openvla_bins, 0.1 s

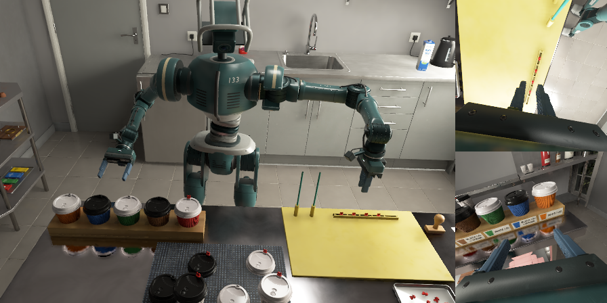R -450 96 1389, -15 79 -59, -99 -10 12, 89. L 470 120 1229, -3 85 52, 1 -52 85, 22. Base. Camera 898, 3 -85 -52

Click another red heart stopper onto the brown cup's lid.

128 128 128 128 128 128 205 145 129 132 128 128 128 51 128 128 128
